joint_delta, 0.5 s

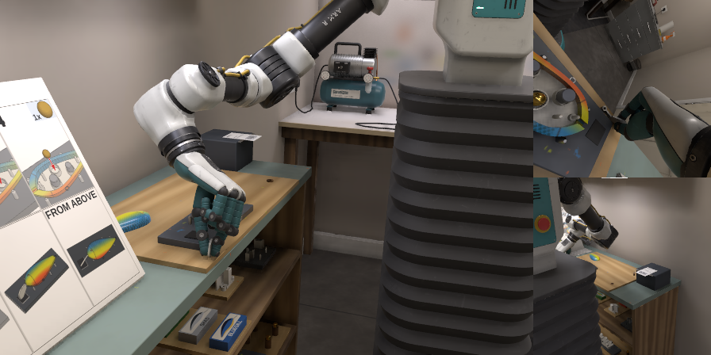R joints 12 45 84 83 -78 -104, 467 -407 25, 41 -1 -91, 1 100 0, 0, tips 14 37 125, 17 50 125, 7 44 69, -10 40 61, -21 39 55. Torso joints 422. Base. Camera 1162 -167 352, -93 -22 -28, -24 97 3

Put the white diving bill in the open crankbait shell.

R505543526549467526501t502509497i500497498m500500496r500500497l500501497 B500500500
